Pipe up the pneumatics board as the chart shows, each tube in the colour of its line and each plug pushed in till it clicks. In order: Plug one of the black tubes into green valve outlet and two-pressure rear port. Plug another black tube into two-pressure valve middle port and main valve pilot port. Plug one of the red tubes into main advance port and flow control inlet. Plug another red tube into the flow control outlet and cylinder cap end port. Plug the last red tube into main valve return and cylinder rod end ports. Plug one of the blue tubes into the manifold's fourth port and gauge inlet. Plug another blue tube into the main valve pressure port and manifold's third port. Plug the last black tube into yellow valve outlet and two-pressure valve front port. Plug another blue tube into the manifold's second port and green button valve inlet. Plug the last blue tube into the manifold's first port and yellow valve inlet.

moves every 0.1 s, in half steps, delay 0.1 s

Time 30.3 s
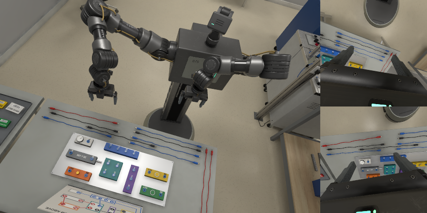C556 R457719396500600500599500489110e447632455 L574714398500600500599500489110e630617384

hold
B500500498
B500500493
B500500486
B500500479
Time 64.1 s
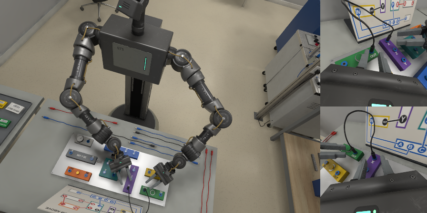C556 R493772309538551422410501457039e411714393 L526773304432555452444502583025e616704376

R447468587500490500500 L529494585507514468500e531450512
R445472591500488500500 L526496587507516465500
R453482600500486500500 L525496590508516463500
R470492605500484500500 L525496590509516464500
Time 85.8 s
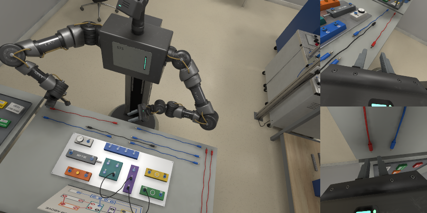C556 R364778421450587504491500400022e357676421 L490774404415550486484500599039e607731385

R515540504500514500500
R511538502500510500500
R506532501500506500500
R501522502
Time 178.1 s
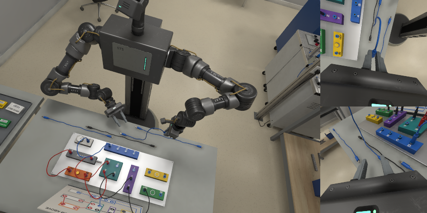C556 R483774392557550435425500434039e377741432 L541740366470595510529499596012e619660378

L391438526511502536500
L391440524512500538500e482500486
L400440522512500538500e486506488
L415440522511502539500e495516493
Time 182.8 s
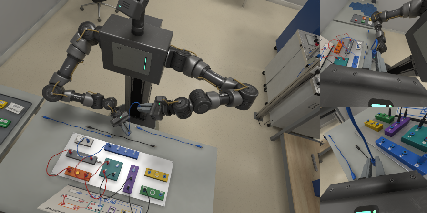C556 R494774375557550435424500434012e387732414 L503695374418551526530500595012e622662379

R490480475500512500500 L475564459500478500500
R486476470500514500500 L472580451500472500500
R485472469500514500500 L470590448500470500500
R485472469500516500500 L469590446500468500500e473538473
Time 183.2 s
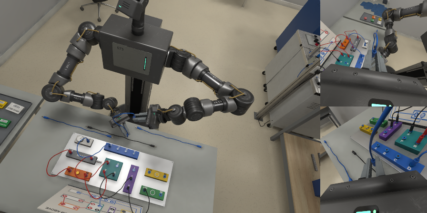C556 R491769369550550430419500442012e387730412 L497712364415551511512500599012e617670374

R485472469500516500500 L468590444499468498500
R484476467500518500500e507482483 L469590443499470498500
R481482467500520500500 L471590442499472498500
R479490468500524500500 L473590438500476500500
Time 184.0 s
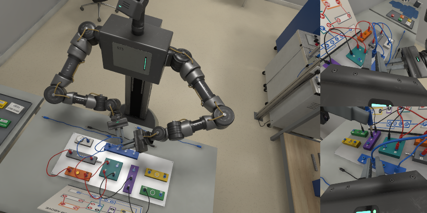C556 R483764358527551418405501469012e392728408 L485746342416552485482499598012e604688364

R477510475501530502500 L477582440499488498500
R480514480501526502500 L481576452500490500500
R485514486500518500500 L484566464500492500500
R491516494500510500500 L492552479
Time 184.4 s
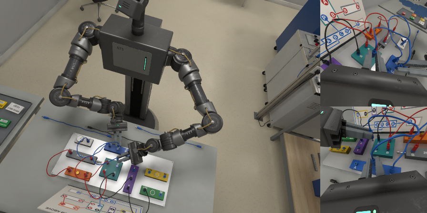C556 R479767353511551415401500487012e401721400 L481763330417552479475499597012e594698361

R496520498 L496540491
R497516500500502500500 L499528498
R498510501 L500518500
R501504502
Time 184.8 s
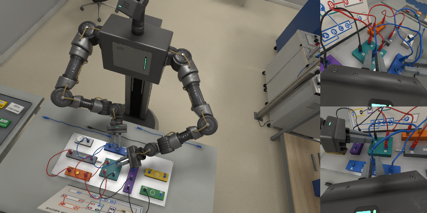C556 R478770352508551414400501491012e403721399 L480770329418552478474500597012e590704361

L501502502
hold
hold
hold
R500504500 L500506500500500503500
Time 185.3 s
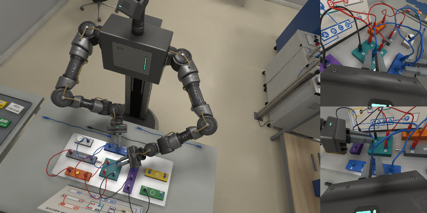C556 R478770352508551414400501491012e404721399 L480771329418552478474500596012e590705361

R500508500500500503500 L500512500
R502512499498500504500 L500516500500498503500
R502512499 L499516498
R500514500 L500516500
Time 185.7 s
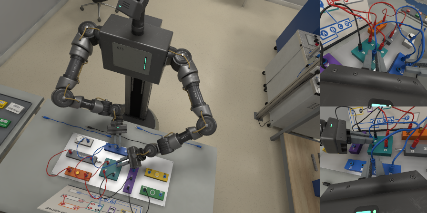C556 R478772352508551414400499491012e405720398 L480773329417551477473500596012e590707362

R498514501 L500514500
R498512501
R500510500
R500508500
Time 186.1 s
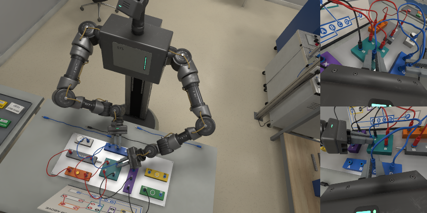C556 R478774352508550414400499491012e406720398 L480775329417550477473500596012e590709362

hold
hold
R500508500 L500508500
R500514500 L500514500
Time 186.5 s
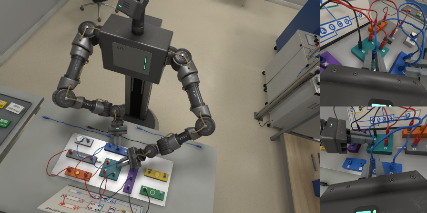C556 R478775352507550414400499491012e406721398 L480775328417550477473500596012e590709362

R500520500 L500518500
R500524500 L500524500
R500522500 L500524500
hold
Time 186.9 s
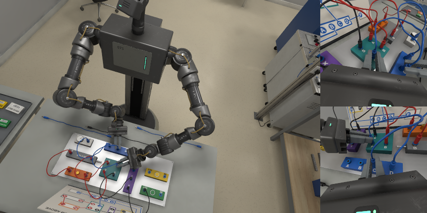C556 R478776352507549413400499491012e407721398 L480776329416549476473500596012e589710363

R500514500 L500510500
R500508500 L500504500503502498500
R500502500 L500498500
R500498500 L500494500
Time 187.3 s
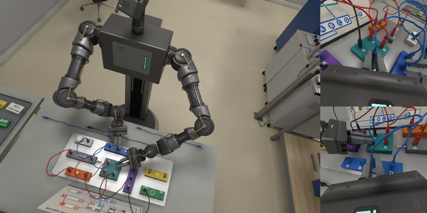C556 R478776352507549413400499491012e408720397 L480777329416549476473500596012e589711363

hold
L500492500
hold
hold
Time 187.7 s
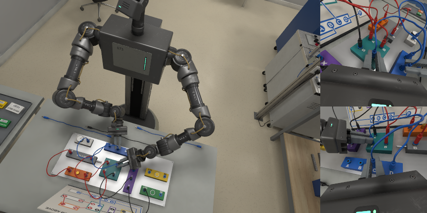C556 R478776352508551414400499491012e406721398 L480777329417551478473499596012e589710362

R500498500500500500514 L500494500498500501514
R500498500500500500513 L500494500498500501513
hold
hold
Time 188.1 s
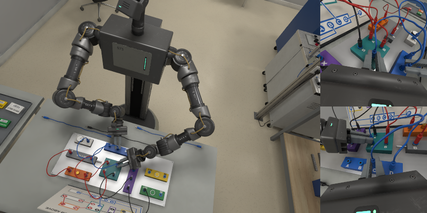C556 R478776352508551414400499491012e406722399 L480777328417551478474499596014e589710362

hold
hold
hold
L501500502
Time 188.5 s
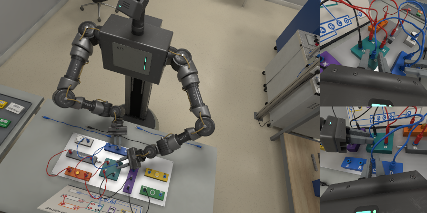C556 R478776352508551414400499491024e406722399 L480776328417550477474500596025e589709362

hold
hold
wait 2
R501496512500500500514 L510496503500500500503
R500492524 L523492505e522486504
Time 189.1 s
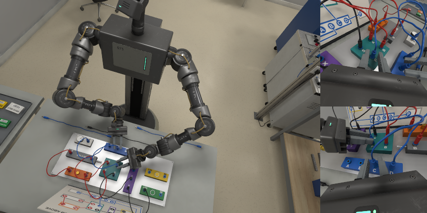C556 R478776352507551414400499491025e406721398 L480776329417551477474500596025e590709363

R502490538502496499500 L545484512e541478510
R505492548506490498500 L561478520500500500494
R512498555513482498500 L570474536500500497500
R515504556517476496500e416582565 L567474553501502492500
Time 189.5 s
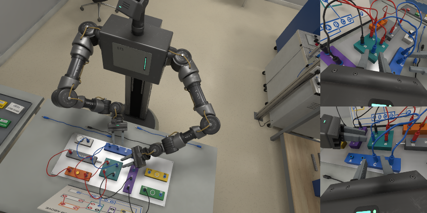C556 R479774359511552415401500487039e410713393 L488773331417551477473500596028e597706365

R505508555511470495500e406580575 L560476573500504486500
R495510558505466494500e420542560 L554482589500506480500
R495510565498462494500e431526552 L553484598501506477500
R495508572494462495500e435540567 L552488596503506476500
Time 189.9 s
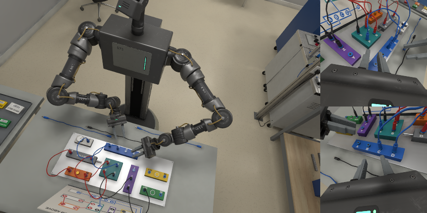C556 R480776372531558425406505465039e390726408 L503768347422560479476502597022e613697372

R501502580490462497500e438552579 L542494583503508473500
R509496582489462498500e447550580 L533498563502508469500
R515494580489464498500 L525506539502510464500
R519492575490468500500e472528554 L521512519500510463500
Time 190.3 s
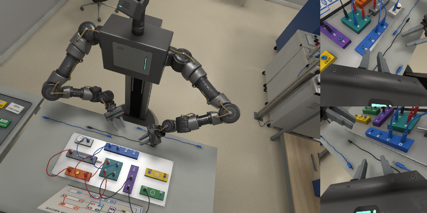C556 R481776387549554432418504444039e382734420 L511767362433572483480505598022e616691373

R518494556493476500500e482522540 L519516506502510462500
R512496538496484501500e487516529 L521514502502510459500
R506496518497492500500e493508515 L520514500502508459500
Re496500505 L520512500500508458500
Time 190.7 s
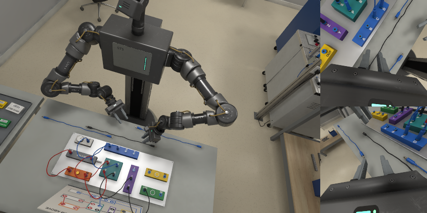C556 R485775399561550439429500429039e377739429 L516770364455589488490509599022e601680362

L520514500500510458500
L520512500501510460500
L520510500502508459500
L520508500501508460500
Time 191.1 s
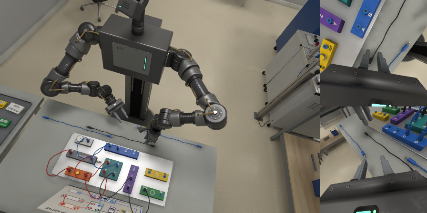C556 R485775399562550439430500429039e377739429 L520772365481598490499510600022e582673355

L520508500501510460500e391470482
L520508500500510458500e392480486
L520506500501510460500e397490493
L521508502501508460500e402498497
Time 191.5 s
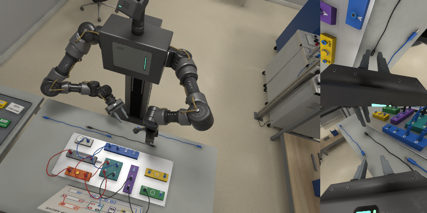C556 R484775399562550439430500429039e377739429 L524774365509599491508508599022e561669352

L523506501501508460500e401504502
L521506502502508462500e410508505
L518504502502508464500e415510509
L516504501501508467500e418506512
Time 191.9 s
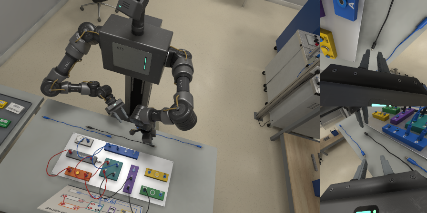C556 R484775399562550439430500429039e377739429 L529775365535593491516503599022e543670353

L512502499500506476500e433500513
L507500500498504484500e454498511
L504498499
L503500500
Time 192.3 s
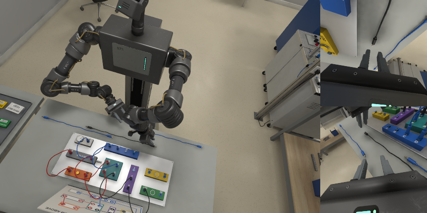C556 R484775399562550439430500429039e377739429 L531776365548587490520501598022e533670355

L503500500502500499500
L500500500
hold
hold
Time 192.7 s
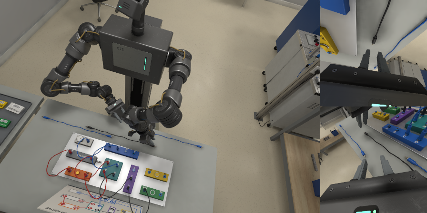C556 R485775399562550439430500429039e377739429 L531776365549586490520500598022e532670355

L500512500500502500500
L500526500500504500500
L500542497500506500500
L499550496498506501500e487540502
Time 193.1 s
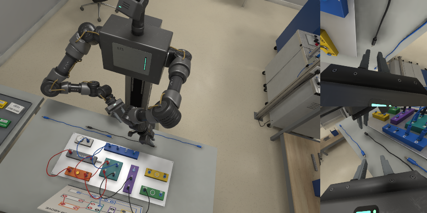C556 R485775399562550439430500429039e377739429 L531778365549586489521500598022e532672355

L499546498e487534502
L497538500500504500500
R501500502 L500524500
L501516502
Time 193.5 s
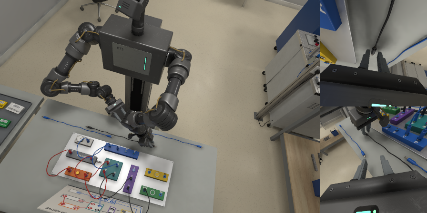C556 R484774399562550439430500429039e377739429 L531787364549586487524500597022e529680356

L500506500
hold
R500500500
L500500500
hold
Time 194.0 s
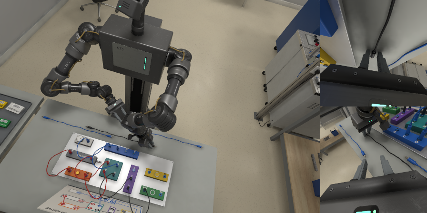C556 R485775399562550439430500429039e377739429 L531789364549586487525500597022e529682356

L500500500500500500478
hold
hold
hold
hold
